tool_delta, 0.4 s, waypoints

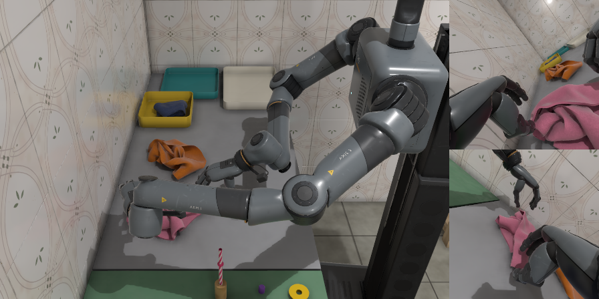R -33 865 976, -21 98 -1, -98 -21 -3, 38, tips 17 19 123, 26 74 124, 6 74 124, -15 74 121. L -233 816 895, -19 87 46, 33 50 -80, 44, tips 17 -17 123, 26 -77 125, 6 -77 125, -15 -77 121. Base. Camera 1734, 0 58 82, 100 0 0

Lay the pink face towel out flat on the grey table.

R499500500500500500501t500500500i500500500m500500500r500500500 L499502530500499498501t500500500i500500500m500500500r500500500
